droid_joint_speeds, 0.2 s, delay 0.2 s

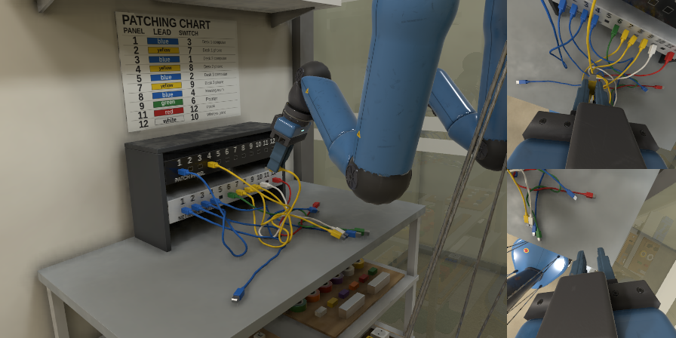R joints 32 -7 136 17 -111 -61, 386 -338 220, 39 8 -92, 56 -81 17, 24. L joints -34 8 115 -19 -105 38, 485 30 209, 42 10 -90, 21 -98 0, 14. Torso joints 755. Base. Camera -139 761 437, 67 -70 -24, -73 -69 -4

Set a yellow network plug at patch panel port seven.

[0.00, 0.00, 0.00, 0.00, 0.00, 0.00, 0.75, 0.20, 0.51, -0.82, 0.22, 0.42, -0.33, 1.00, 0.000, 0.000, 0.000, 0.00]
